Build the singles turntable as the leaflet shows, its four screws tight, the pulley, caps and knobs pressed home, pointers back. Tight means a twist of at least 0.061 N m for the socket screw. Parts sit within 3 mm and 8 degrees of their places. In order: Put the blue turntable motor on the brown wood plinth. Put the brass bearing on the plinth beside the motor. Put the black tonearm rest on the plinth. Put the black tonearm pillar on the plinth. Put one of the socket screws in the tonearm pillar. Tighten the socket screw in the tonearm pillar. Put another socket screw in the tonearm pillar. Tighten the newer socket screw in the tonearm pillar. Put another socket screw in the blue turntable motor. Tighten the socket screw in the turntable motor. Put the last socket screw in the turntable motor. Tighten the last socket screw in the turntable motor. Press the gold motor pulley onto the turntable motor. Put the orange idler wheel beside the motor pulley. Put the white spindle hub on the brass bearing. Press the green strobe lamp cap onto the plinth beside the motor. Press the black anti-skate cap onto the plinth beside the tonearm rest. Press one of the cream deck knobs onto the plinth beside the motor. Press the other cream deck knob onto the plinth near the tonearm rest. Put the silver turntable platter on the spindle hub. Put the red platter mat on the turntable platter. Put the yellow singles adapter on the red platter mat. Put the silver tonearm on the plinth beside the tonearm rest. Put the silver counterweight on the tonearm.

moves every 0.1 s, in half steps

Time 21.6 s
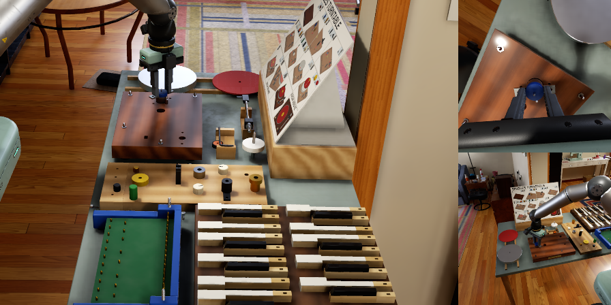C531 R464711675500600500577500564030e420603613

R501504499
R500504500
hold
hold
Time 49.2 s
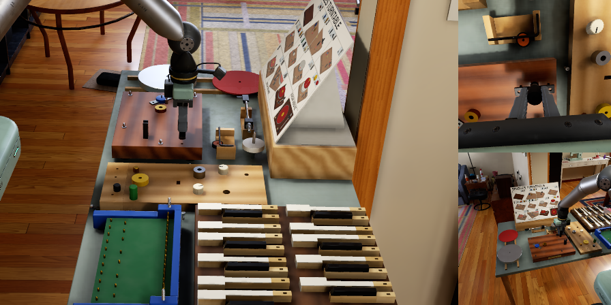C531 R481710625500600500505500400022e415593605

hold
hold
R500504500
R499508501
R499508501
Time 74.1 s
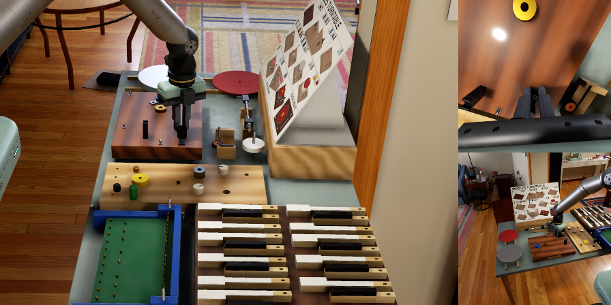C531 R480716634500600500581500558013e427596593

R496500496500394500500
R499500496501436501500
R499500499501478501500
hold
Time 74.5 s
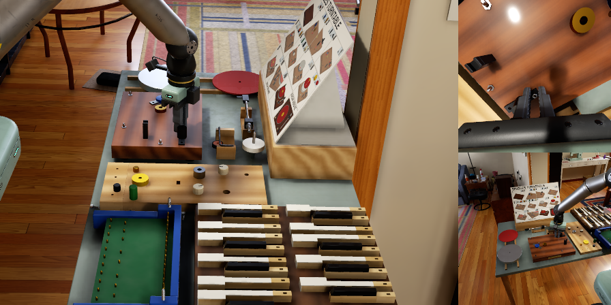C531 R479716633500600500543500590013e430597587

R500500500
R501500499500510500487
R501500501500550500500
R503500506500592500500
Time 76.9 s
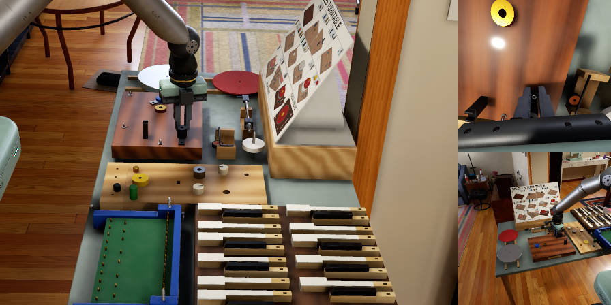C531 R480716634500600499592500539013e426596595

R494500494501386499500
R497500494500396500500
R497502497499436501500
R499502499500478500500
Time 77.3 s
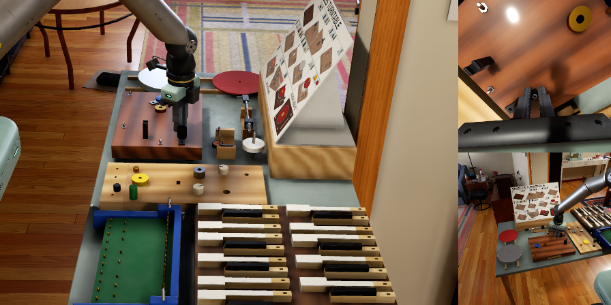C531 R479716633500600500546500589013e430597588

hold
hold
R503500503500548500487
R503500506500596500500e480496537
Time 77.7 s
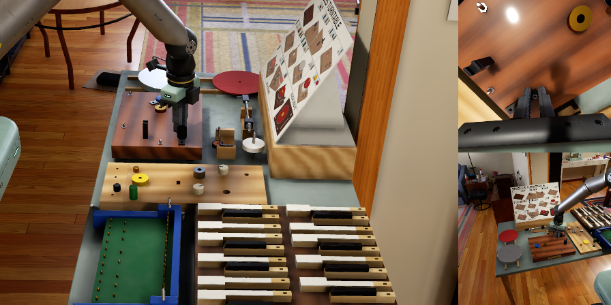C531 R479716633500600500555500584007e429597589

R504498507500614500500
R506498506500614500500
R507498504500614500500
R507498504500614500500
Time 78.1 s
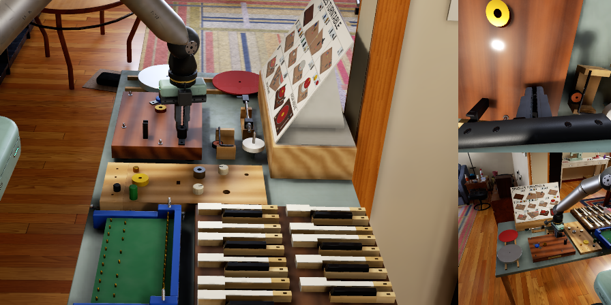C531 R481716634500600499599500513007e425596597

R507498501501614499500
R508498500501614499500e478504537
R507498499500614500500
R506498497500606500500
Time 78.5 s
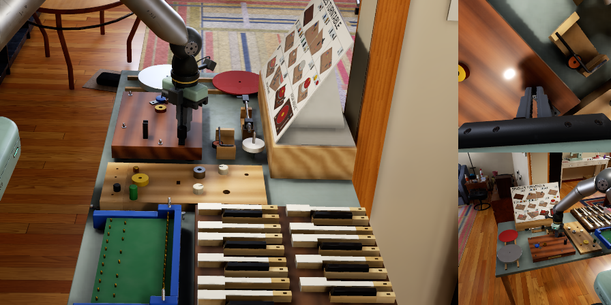C531 R482716634499600500580500441007e421597605

R504498499500566497500
hold
R503498503500502500500
hold
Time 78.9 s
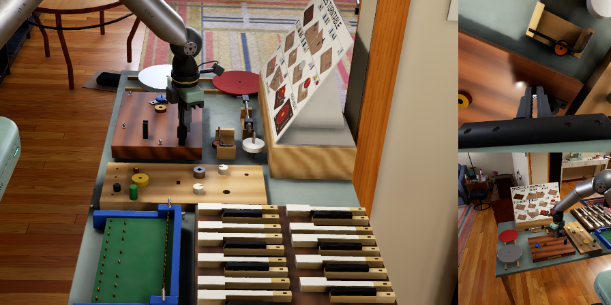C531 R482716633500600500551500414007e419598607

hold
R500498503501452499514
R497500506501404499506
R494500506500386500500
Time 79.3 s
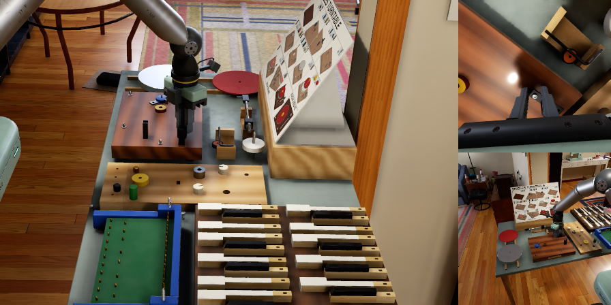C531 R482716634500600500577500437016e421597604

R493500504500384500500
R493500501500386500500
R493500499500386500500e515496470
R493500499500386500500
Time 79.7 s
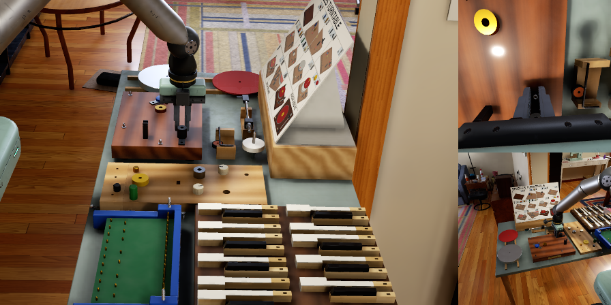C531 R480716634500600499598500519013e425596597

R494500497500388500500
R494500494501388501500
R494500494501394501500
R499500496500434500500
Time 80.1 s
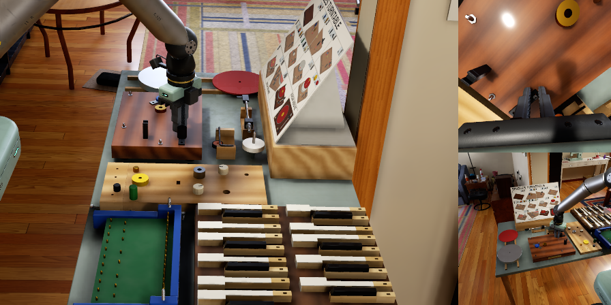C531 R479716633500600500559500581013e429596588

R500500500500478500500
hold
hold
R501500501500550500487
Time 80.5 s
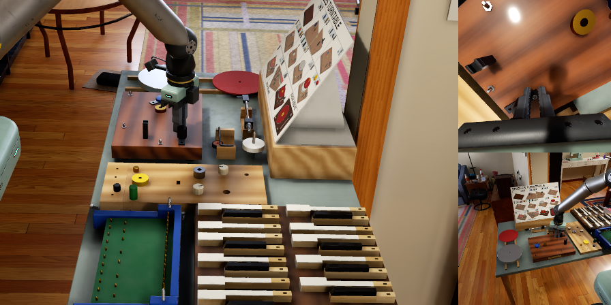C531 R479716633500600500542500591013e430597588

R504500504500596500500
R506500506500612500500e478498543
R507498504500614500500
R506500503500614500500
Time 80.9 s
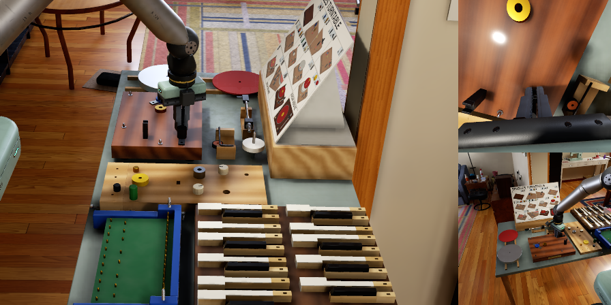C531 R480716634500600500594500533007e426596595

R507498501500614500500
R507498499500612500500
R507498499499612499500
R507500496497614500500
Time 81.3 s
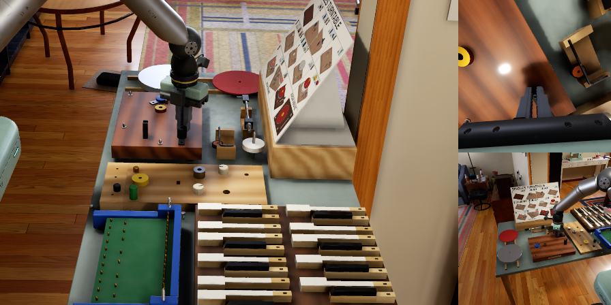C531 R482716634500600500587500450007e422597602

R507500496500606500500
R504500499500566500500
R503500500
hold
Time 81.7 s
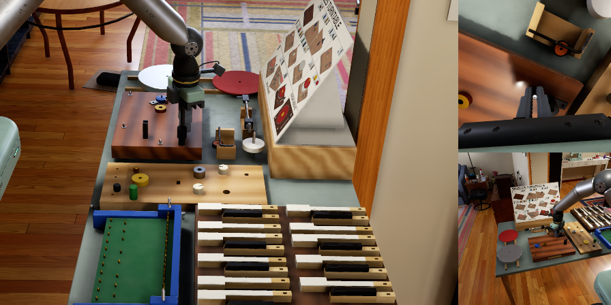C531 R482716633499600499551500414007e420598607

hold
R500498503501452499514e504496490
R497498506501402499505
R496498504500386500500
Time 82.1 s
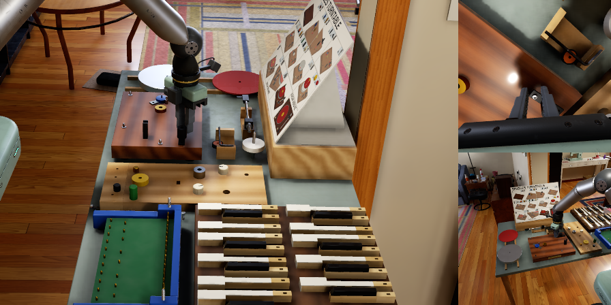C531 R482716634500600500578500437013e421597604

R493500501500386500500
R492500500500386500500
R493500499500386500500
R493500499500386500500
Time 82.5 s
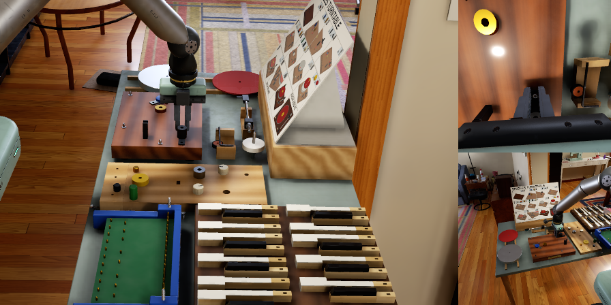C531 R481716634500600499598500519012e425596596

R494500497500386500500e515498467
R494500497500388500500
R496500496501396501500
R499500496501434501500
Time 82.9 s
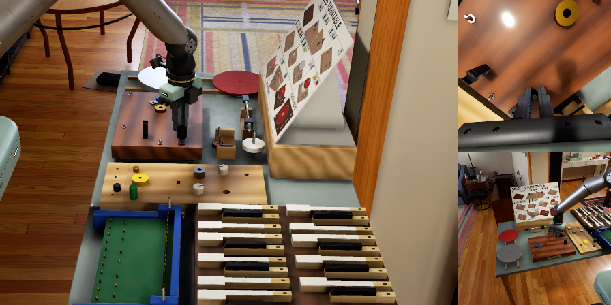C531 R479716633500600500551500586012e429596589

R499502499500478500500
hold
R500500500
hold
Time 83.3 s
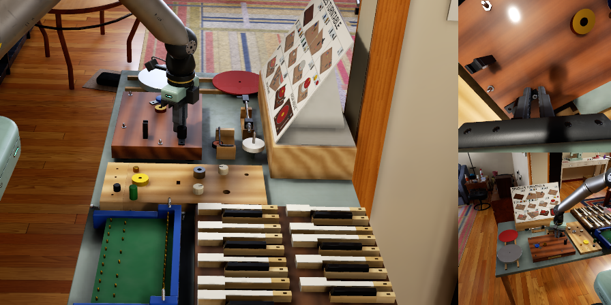C531 R479716633500600500543500590012e430597588

hold
R503500503500548500488
R503502506500596500500
R504500507500612500500
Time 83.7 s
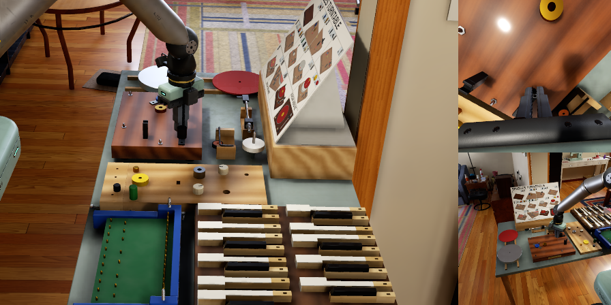C531 R480716634500600500579500562007e428596591

R506500506500614500500e479500541
R507500504500614500500e478502543
R507500504500614500500
R509500503501612499500
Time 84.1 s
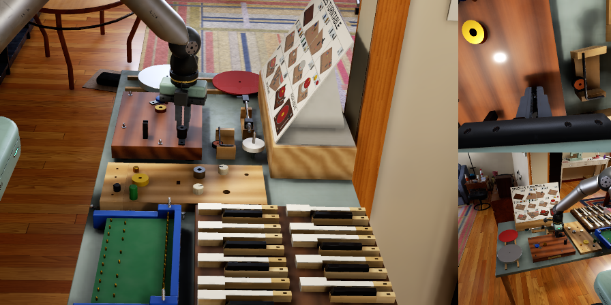C531 R481716634499600500600501490007e424597599

R508500500500612497500
R508500500499614499500
R507500499500606500500
R506500500501566499500
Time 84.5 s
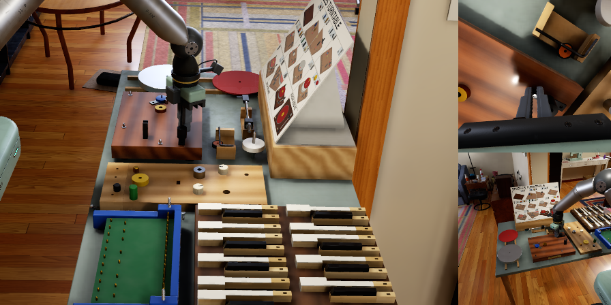C531 R482716633499600500555500416007e420598606

hold
hold
R504500501501500499500
R503500503501492499514
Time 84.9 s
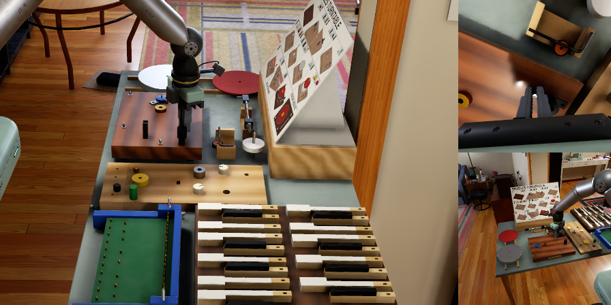C531 R482716633499600500552500414009e420598607

R501500504501452499505
R497500503500408500500
R494500503500390500500
R493500504500386500500e513494473
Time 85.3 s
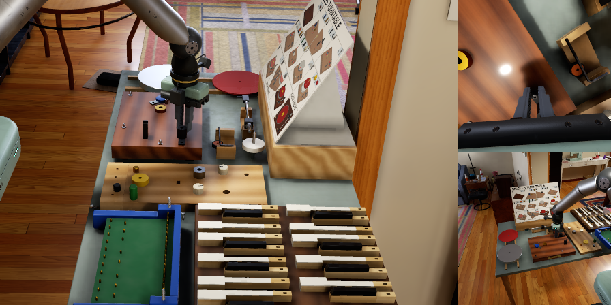C531 R482716634500600500594500465012e423597602

R493500501500386500500
R492500500500386500500
R494500497500386500500
R494500497500388500500
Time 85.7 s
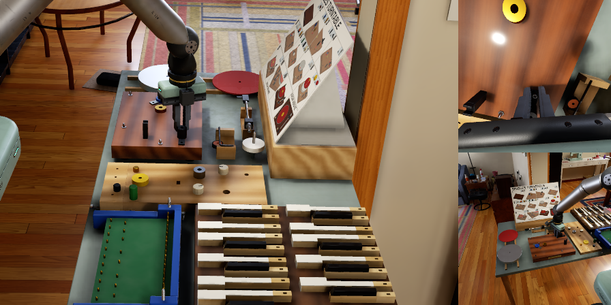C531 R480716634500600499592500540012e426596595

R494500497500388500500
R496500496500396500500
R497500497501434501500
hold
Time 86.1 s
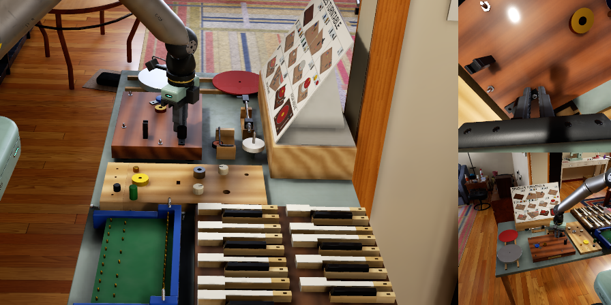C531 R479716633500600500543500590012e430597588

R499500501500498500500
R500500500
R500500500500508500488
R503502503500548500500e487498521
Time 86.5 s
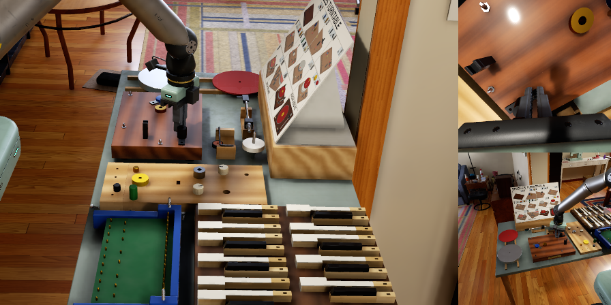C531 R479716633500600500545500589007e430597588

R504500507500592500500
R507502507500610500500
R509502506501614499500
R507500504500614497500
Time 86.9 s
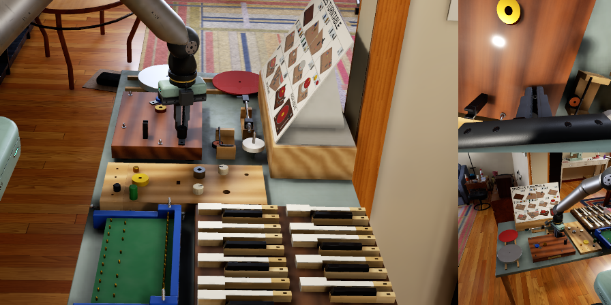C531 R480716634500600500597500524007e426596595

R509500503500614500500
R508500500500614500500
R510500499500616500500
R508500497499614499500e478506540
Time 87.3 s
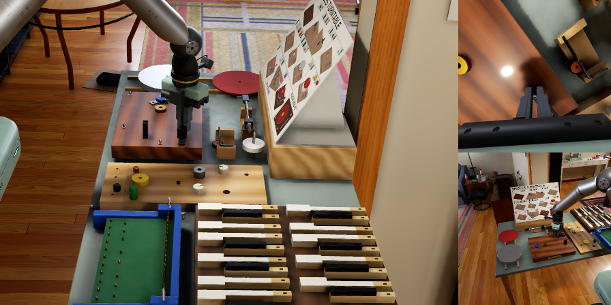C531 R482716634499600500581501441007e422597602

R507500499499606499500e479506538
R504500499500566497500
R503500500501522499500
hold
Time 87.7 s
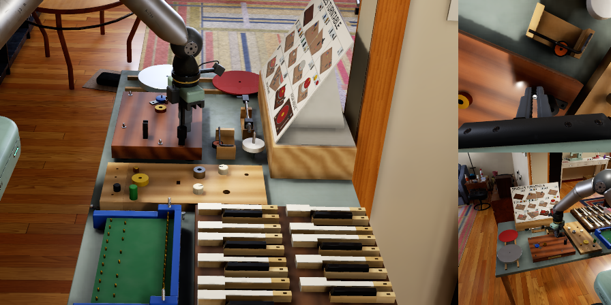C531 R482716633500600500551500414007e419598607

hold
R501500504500456500515
R497500506500412500505
R497500506501396499500
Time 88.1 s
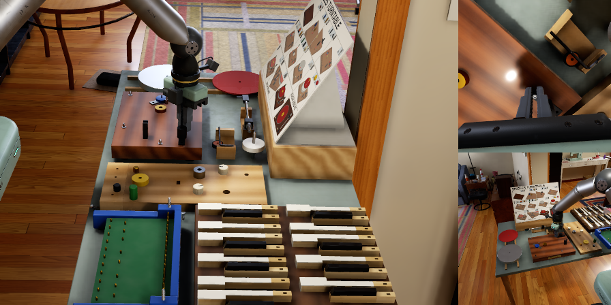C531 R482716634499600499575500434007e421597604

R496500504501394499500
R494500503500394500500
R493502501500396500500e514498472
R493500499501396501500
